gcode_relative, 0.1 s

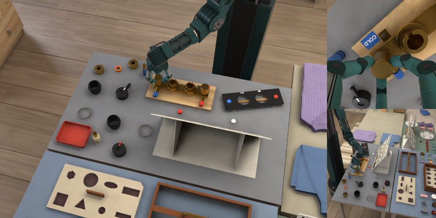R 382 -234 72, 0 -1 -100, 86 51 -1, 30, tips 0 -23 152, 21 12 152, -19 11 152. Base. Camera 1197 227 1321, -46 -25 -85, -43 90 -3

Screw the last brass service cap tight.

G91 G1 X-0.1 Y0.1 Z-0.8 A0.0 B0.0 C0.0 S14.6
M100 (thumb) 0.0 -8.0 3.6
M100 (index) 9.9 5.7 5.5
M100 (middle) -9.5 7.5 6.0
